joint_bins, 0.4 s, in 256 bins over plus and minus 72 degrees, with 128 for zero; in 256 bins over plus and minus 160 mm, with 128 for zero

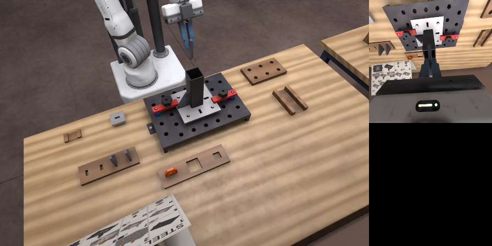R joints -35 -23 117 -15 66 39, 357 145 1079, 42 0 -91, 0 100 1, 7. Torso joints 318. Base. Camera 909 -76 1522, -53 17 -83, 38 92 -5

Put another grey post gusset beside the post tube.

129 131 155 122 99 138 1 128 128 128 128
